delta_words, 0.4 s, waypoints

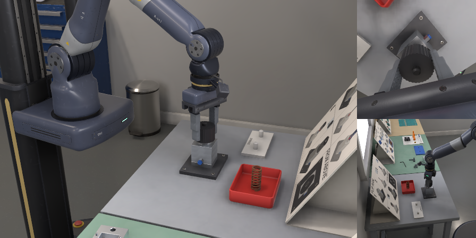R 56 475 995, 0 100 0, -74 0 -68, 50. Base. Camera 1423, -1 40 92, 100 2 0

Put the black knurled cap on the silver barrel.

R down 4 cw 11 close 10 B500500500
